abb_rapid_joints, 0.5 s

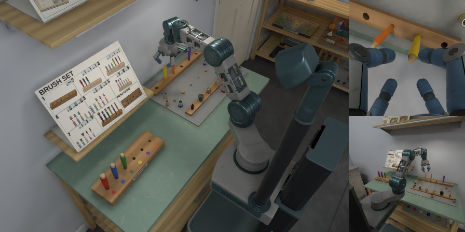R joints 41 -34 34 66 13 63 -82, 711 -222 193, 27 -14 -95, 46 89 0, 56, tips 0 -37 158, 37 0 158, 0 37 158, -37 0 158. Torso joints 593. Base. Camera -86 751 1184, 39 -52 -76, -80 -60 0
MoveAbsJ [41.4,-33.9,33.6,65.8,13.0,63.4,-82.3], vmax, fine, tool0;
g_MoveTo 55.6;
Set_thumb [0.0,-37.2,157.6];
Set_index [37.5,0.0,157.5];
Set_middle [0.0,37.4,157.7];
Set_ring [-37.0,0.0,157.6];
Set_torso [593.3];
Set_base [0.0,0.0,0.0];

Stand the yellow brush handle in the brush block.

MoveAbsJ [40.9,-33.3,34.9,64.9,13.2,62.6,-82.6], vmax, fine, tool0;
g_MoveTo 55.5;
Set_thumb [0.0,-36.5,157.1];
Set_index [37.7,0.0,157.6];
Set_middle [0.0,37.6,157.9];
Set_ring [-37.5,0.0,157.7];
